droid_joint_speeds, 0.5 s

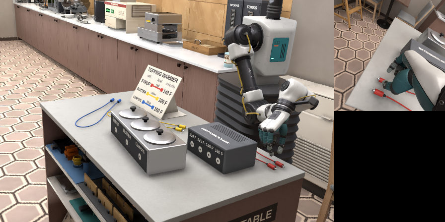R joints 26 -5 100 -41 -101 71, 501 -302 68, 21 3 -98, 15 -99 0, 12, tips 15 27 125, 15 66 126, 6 43 74, -10 40 66, -21 39 60. Torso joints 331. Base. Camera 1428 -1114 600, -87 38 -33, 38 92 5

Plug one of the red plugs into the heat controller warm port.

[-0.10, 0.01, -0.02, 0.03, 0.09, 0.07, 0.87, 0.000, 0.000, 0.000, 0.000, 0.000, 0.000, 0.000, 0.000, 0.000, 0.000, 0.000, 0.000, 0.000, 0.000, 0.000, 0.000, 0.000, 0.000, 0.000]
